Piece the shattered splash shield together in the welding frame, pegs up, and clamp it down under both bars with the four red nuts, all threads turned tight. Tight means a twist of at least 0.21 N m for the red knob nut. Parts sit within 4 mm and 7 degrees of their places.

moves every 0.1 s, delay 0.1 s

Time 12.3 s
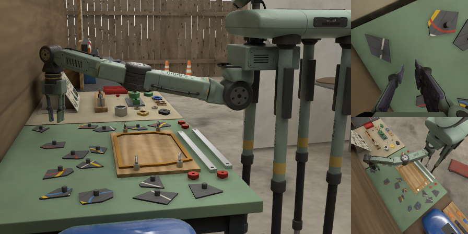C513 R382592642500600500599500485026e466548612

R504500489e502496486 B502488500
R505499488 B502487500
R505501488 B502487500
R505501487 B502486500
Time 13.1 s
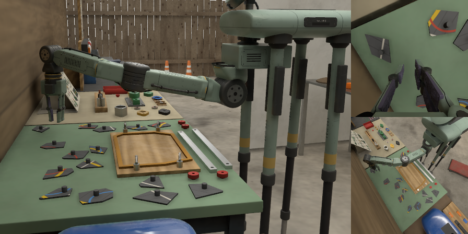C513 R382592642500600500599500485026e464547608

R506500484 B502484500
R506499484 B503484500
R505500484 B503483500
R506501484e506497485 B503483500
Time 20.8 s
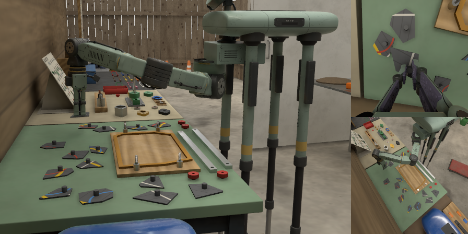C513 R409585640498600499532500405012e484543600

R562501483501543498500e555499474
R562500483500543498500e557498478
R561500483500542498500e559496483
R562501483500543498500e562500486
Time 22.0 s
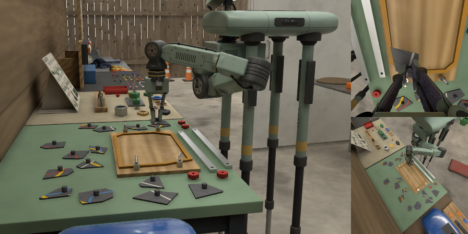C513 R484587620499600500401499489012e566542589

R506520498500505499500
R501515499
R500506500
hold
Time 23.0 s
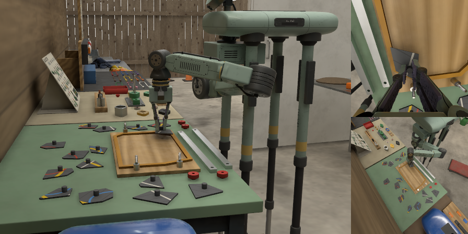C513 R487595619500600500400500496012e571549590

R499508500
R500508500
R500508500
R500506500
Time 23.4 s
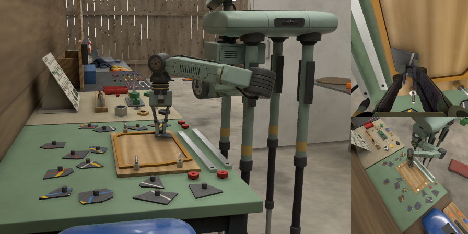C513 R486598619500600500400500495012e570550589

R500503500
R501501500
R501501500
R501501500
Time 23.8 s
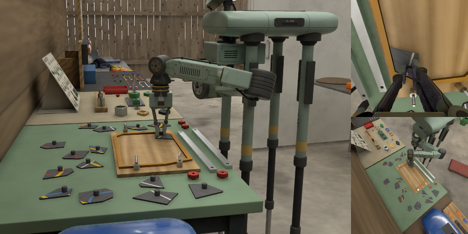C513 R486599619500600500400500495012e571551589

R501500500
hold
hold
hold
R500500500500500500515
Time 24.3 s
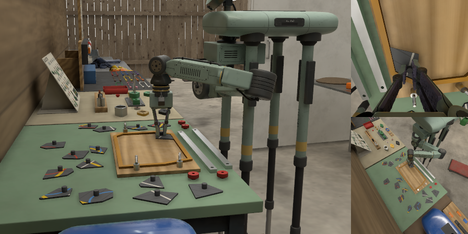C513 R487600619500600500400500495012e571552589

R500500500500500500514
hold
hold
hold
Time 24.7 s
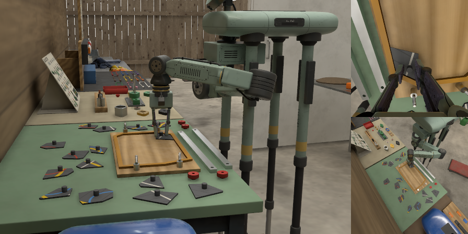C513 R487600619500600500400500495026e571552589

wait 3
R500492500
R500485500e500489502
R497482498500498500500
R491483495500495500500
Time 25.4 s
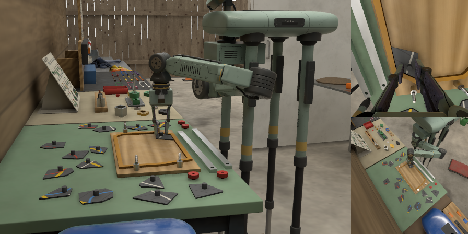C513 R487596619500600500400500495026e571550590

R478490487500487500500
R465498480500479500500e471484493
R453500473500472500500e462482492
R448500469500469500500e457485492
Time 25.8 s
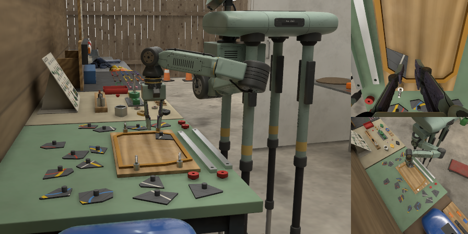C513 R478592613500600500403500476026e563544588

R445500468499467501500e454487494
R445500468499466501500e453487497
R445500468499467501500e453491499
R445500468499467501500e451494501
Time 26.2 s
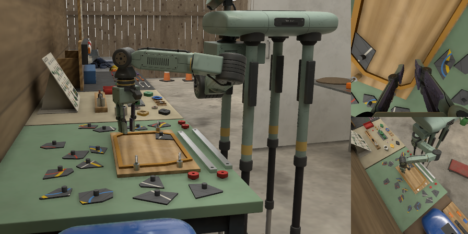C513 R454592600501600501425501433026e543537585

R452501472499471501500
R459500476499476501500
R473500484499484501500
R487501492499492501500
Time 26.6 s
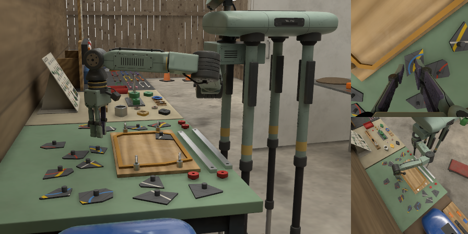C513 R433591587501600501461501408026e523537586

R495501496499496501500
hold
hold
hold
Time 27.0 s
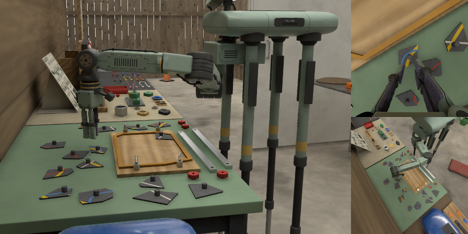C513 R430592585500600500468500405026e520537587

R504506499
R508514499e509502498
R509519498
R508519498
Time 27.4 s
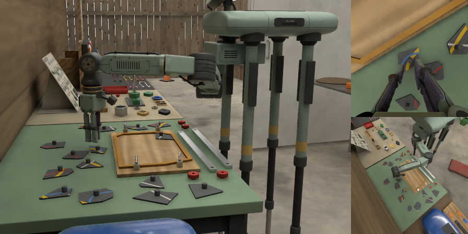C513 R432596585500600500468500405026e522538586

R505518499
R502514500
R501508500
hold
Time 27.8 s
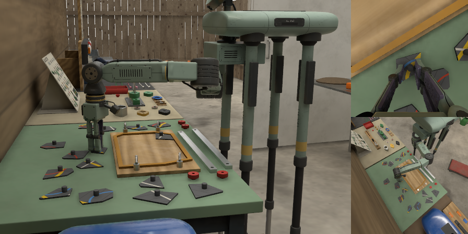C513 R434603585500600500468500405026e524541585

hold
R500500500500500500474
hold
hold
hold
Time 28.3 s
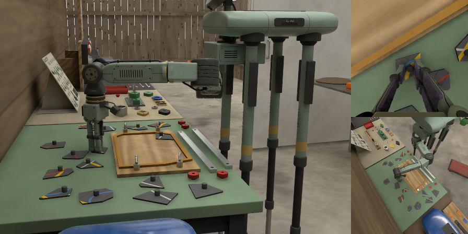C513 R434603585500600500468500405019e524542585

hold
hold
hold
hold
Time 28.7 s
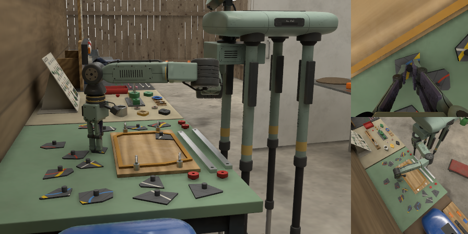C513 R434603585500600500468500405012e524542585

R500499500
R500491500
R501480500e500488503
R506469497500503500500e505483504
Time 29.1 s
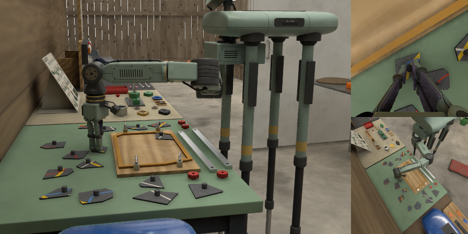C513 R434601585500600500468500405012e524541585

R515465493500507500500e513485503
R529471487500513500500e527491501
R543481481500519499500e539497500
R552490476500524499500e547503500
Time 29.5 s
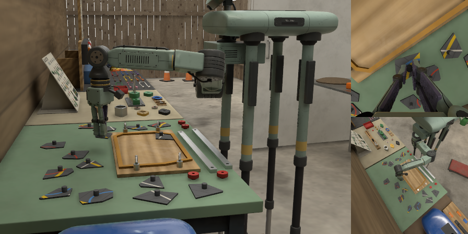C513 R440588581499600500458499409012e531535586

R556497474501526499500e550509501
R558500474501526499500e550511504
R557500475500526500500e548511507
R557500475500526500500e546512509
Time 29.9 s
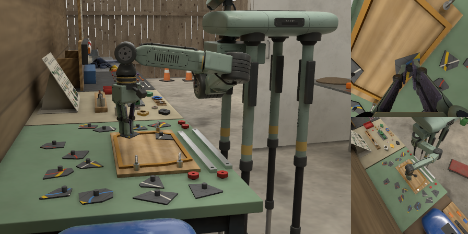C513 R464585571500600500428500431012e552538587

R555500475500525499500e542511511
R552501476500524499500e535511511
R548502478500522499500e532503514
R534510485500516499500e523495513
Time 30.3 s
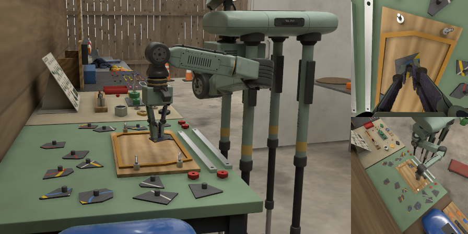C513 R489585560499600500407499463012e572543591

R521518490500510499500e515500508
R508520496e508508502
R502518499500501500500e505510500
R500511500e502505500
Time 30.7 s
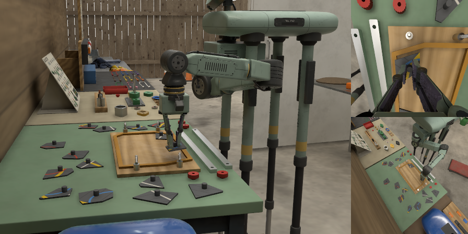C513 R499592555500600501402500479012e579544595

hold
hold
hold
R500503500500501500500
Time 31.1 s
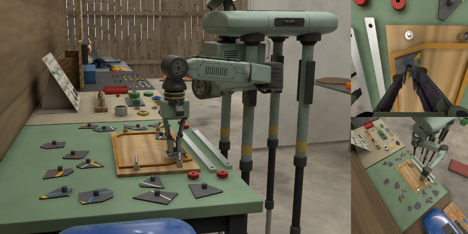C513 R499594555500600500402500479012e579545595

R500506500500502500500
R500508500
R500509500
R501508500
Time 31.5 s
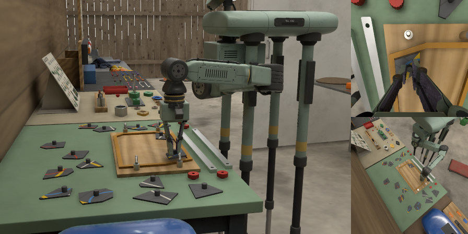C513 R499597555500600500402500481012e580547595

R501506500
R500504500
R500502500
R501500500
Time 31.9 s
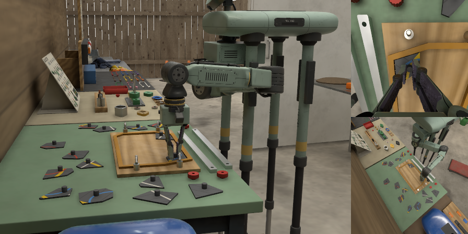C513 R499600555500600500402500481012e580549595

R502500500
hold
hold
hold
R500500500500500500514
